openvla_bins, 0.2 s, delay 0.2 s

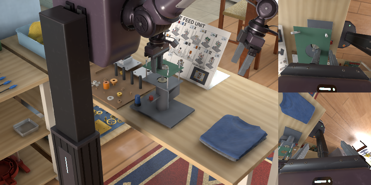R 333 -91 1411, -36 85 39, -2 41 -91, 110. L 76 -104 1813, 1 83 55, -67 42 -62, 28. Base. Camera 1914, -1 -83 -55

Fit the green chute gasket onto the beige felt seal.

128 128 128 128 128 128 255 128 140 136 128 128 128 42 128 128 128
